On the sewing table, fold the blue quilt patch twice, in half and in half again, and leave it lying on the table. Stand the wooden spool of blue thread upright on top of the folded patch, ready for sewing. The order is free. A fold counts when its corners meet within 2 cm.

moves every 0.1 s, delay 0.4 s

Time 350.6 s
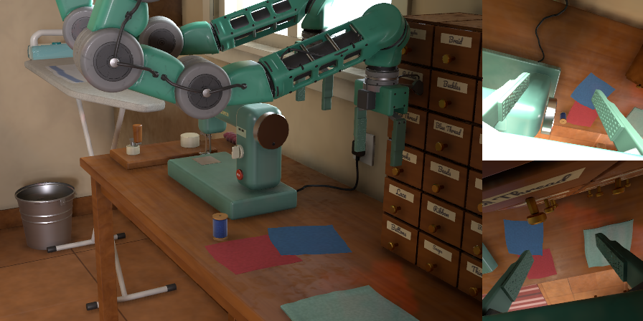C516 R569600599500600500545500411104e481558571 L548594691500600500545500411104e457552677

hold
B499499496
B497496484
B494492469
B492488455
B489485444
B487483435
B486482430
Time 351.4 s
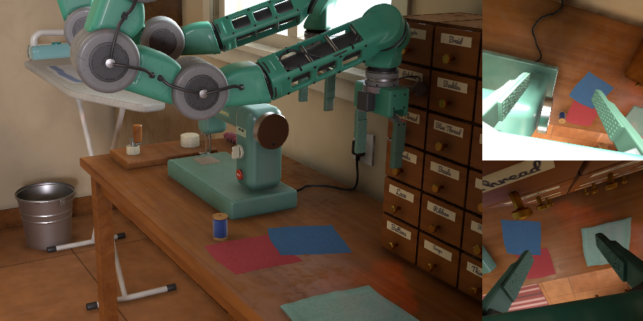C516 R568600593500600500542500409104e480558569 L550594686500600500542500409104e458552676

B487483430
B487484434
B488485440
B491487450
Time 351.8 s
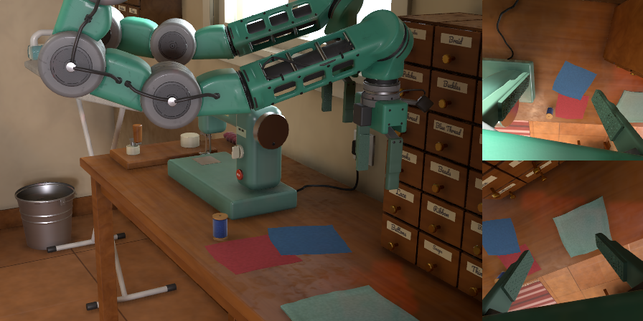C516 R560600561500600500525500403104e470558554 L559594655500600500525500403104e466552663

B493491463
B496495478
hold
hold
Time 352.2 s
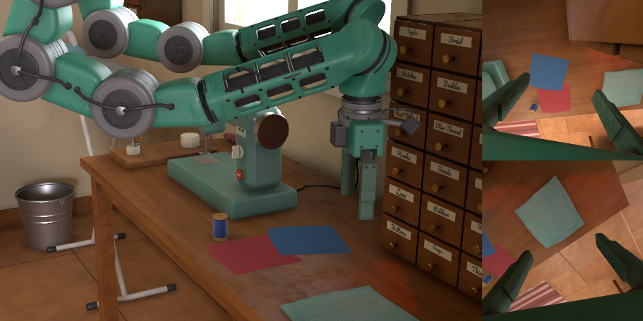C516 R544600528500600500506500400104e455558539 L562594621500600500506500400104e473552646

B500500500
R500503500 L500503500
R499510499e500510500 L499510499e500509500
R500518500e499518500 L500518500e500518500
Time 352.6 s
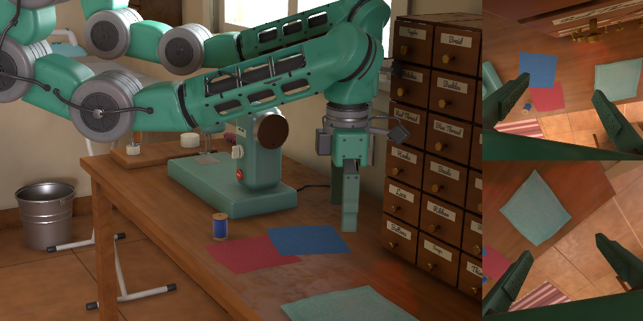C516 R539600520500600500500500400104e448558534 L562594612500600500500500400104e474552640

R499525500e499523500 L499525500e500524500
R500526500e499524500 L500526500e500524500
R500525500e500524500 L500524500e500523500
R500522500e500523500 L500522500e500522500
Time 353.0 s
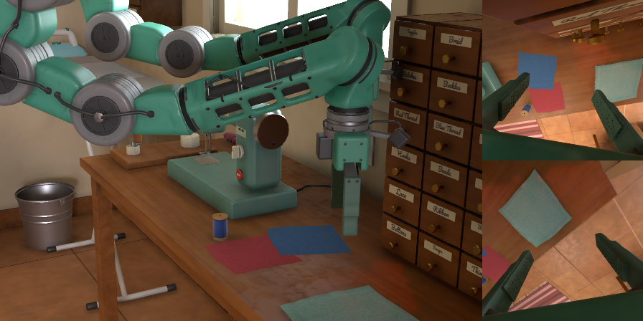C516 R539603520500600500500500400104e448560534 L562597611500600500500500400104e474553640

R500521500e500522500 L500521500e500522500
R500519500e500521500 L500519500e501521500
R500512500e501516500 L500512500e501516500
Re502508500
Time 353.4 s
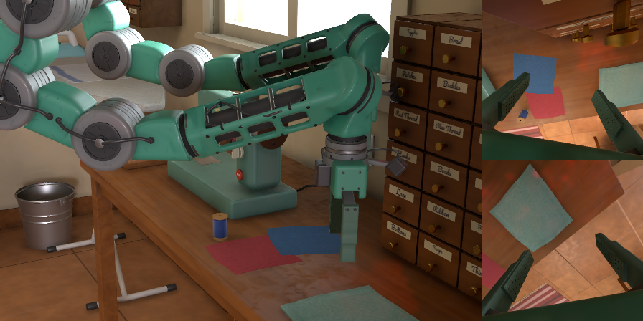C516 R539614520500600500500500400104e448570534 L562607611500600500500500400104e474563640

L501500500
hold
hold
hold
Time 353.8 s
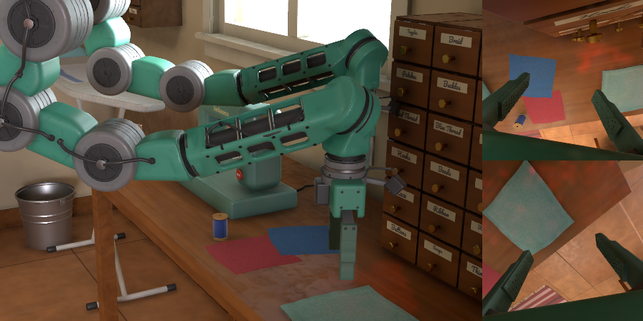C516 R539620520500600500500500400104e448578534 L562614611500600500500500400104e474572640

L498501502500510500460
L496502506500520500460
L494505510500527500460
L493507513500531500500
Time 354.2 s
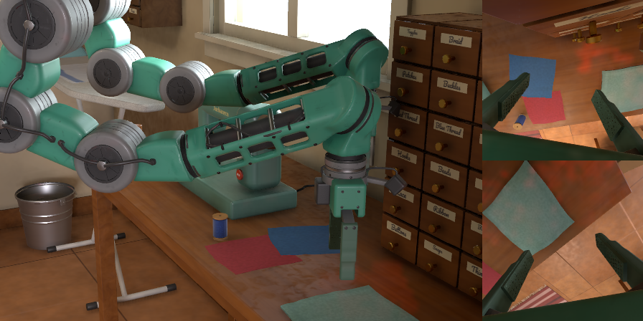C516 R539620520500600500500500400104e448579534 L562614612500600500500500400104e474572640

L491509514500534500460
L490510515500534500460
L490511516501534500460
Re500501500 L490512516501534500460e487501507
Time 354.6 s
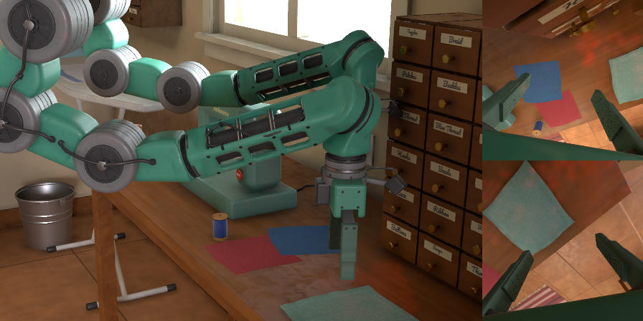C516 R539620520500600500500500400104e448579534 L560615614500600500470500405098e472573641

L490513516500534501460
L490513517500534501464
L490514516500534500500
L490514516500534500500
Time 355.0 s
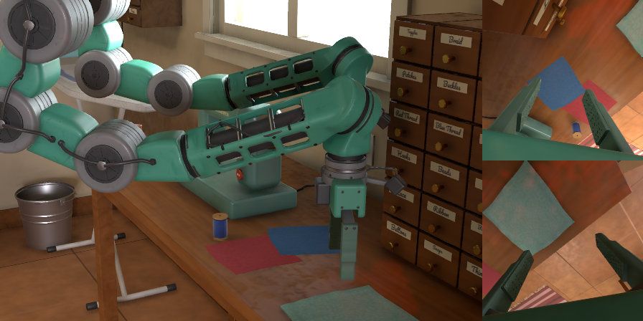C516 R539620520500600500500500400104e448579534 L556619621501600500428501431063e467575644

L490515516500534500500
L491514516500534500500
L490515516500534500500
L490516516500534500500
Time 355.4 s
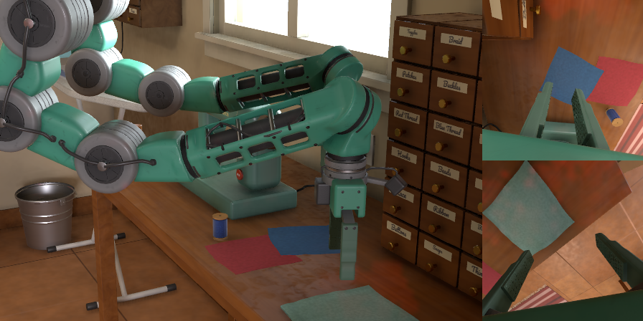C516 R539620520500600500500500400104e448579534 L552625628500600500403500474027e462576648

L490517516500534500500
L490517516500534500500
L491516515501533500500
L490518515500534500500
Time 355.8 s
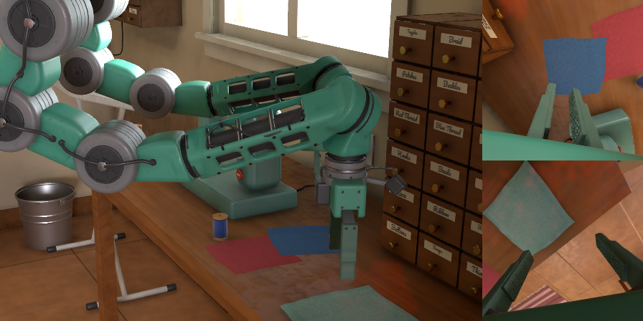C516 R539620520500600500500500400104e448579534 L548631635500600500403500524022e456578650

L491519515500535500500
L491520515500534500500
L492521514500533500500
L492523513500532500500
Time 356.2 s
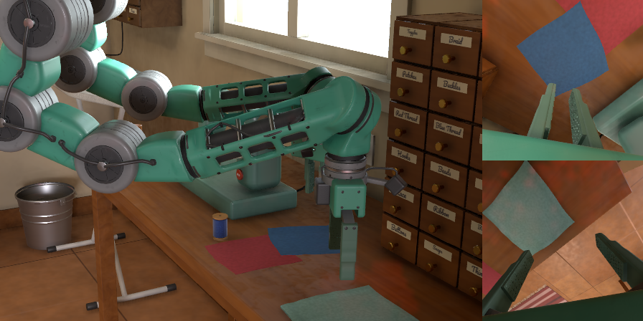C516 R539620520500600500500500400104e448579534 L544638642500600500426500567022e451579652

L493526510500527500500
L495525506500520500500
L498516502500511500500
Le499493500
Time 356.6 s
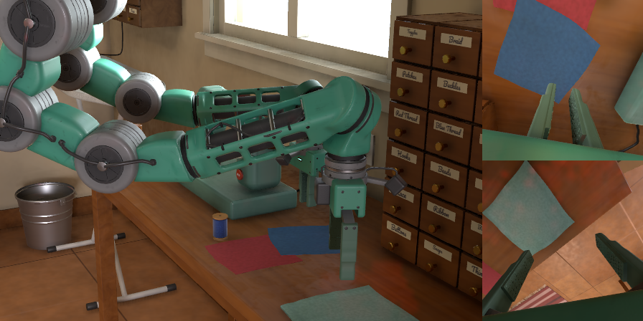C516 R539620520500600500500500400104e448579534 L541647648500600500467500594022e447581654

hold
hold
L499501500
hold
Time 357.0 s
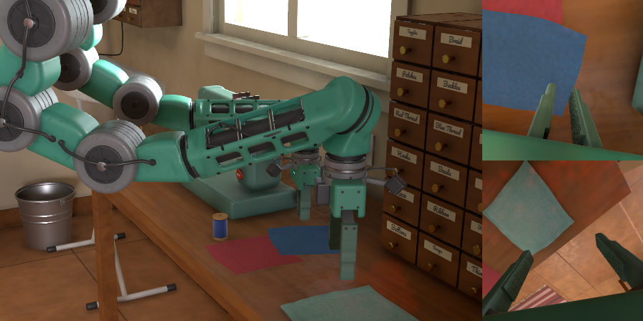C516 R539620520500600500500500400104e448579534 L539655650500600500492500600022e446583655

hold
L501502501
L500504502500499500500
L500506503
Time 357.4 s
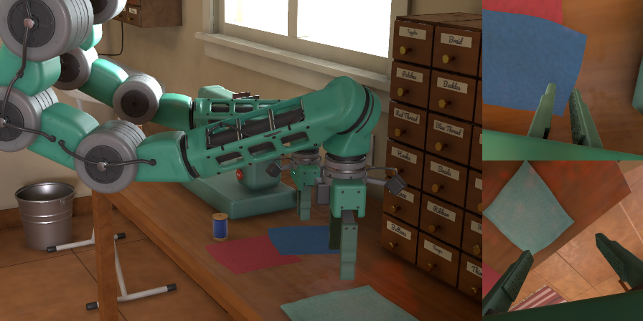C516 R539620520500600500500500400104e448579534 L539655650500600500491500600022e445582655

L499506502500499499500
L500506501
L499506501
L500505501
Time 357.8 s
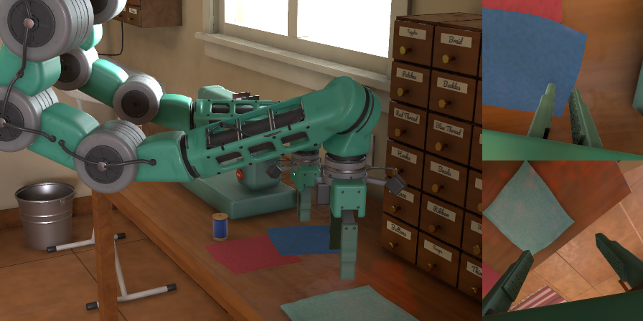C516 R539620520500600500500500400104e448579534 L539657651500600500491500600022e446582655

L500506501
L500506501500499500500
L500506501
L500505500
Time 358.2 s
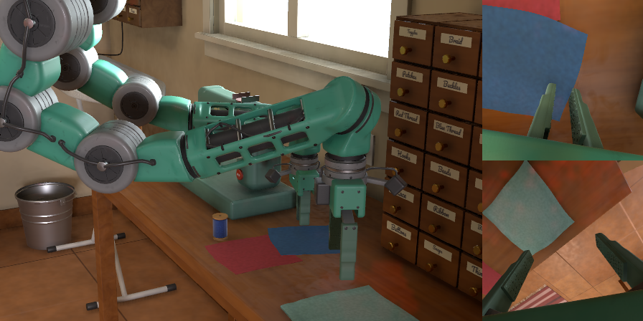C516 R539620520500600500500500400104e448579534 L539659651501600500490500600022e445583655

L500506500
L500506500
L500506500
L500500500
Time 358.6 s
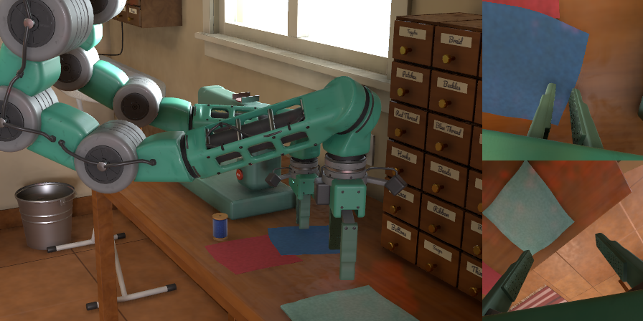C516 R539620520500600500500500400104e448579534 L539662652500600500489500599022e445584655

hold
hold
hold
hold
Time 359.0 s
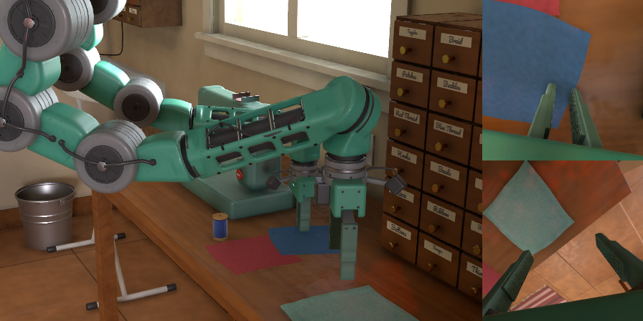C516 R539620520500600500500500400104e448579534 L539663652501600500489500599022e446584655

hold
L500501500
L500503499500500500492
hold
L499504500500500500490
hold
L499505500
L499505499500500500491
L498504499500500501494
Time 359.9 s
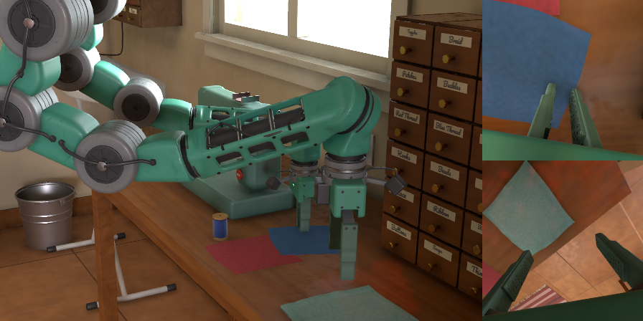C516 R539620520500600500500500400104e448579534 L539663652501600500489500599022e446584655

L498504499
L499504500500500500500
L499504500500500500495
hold
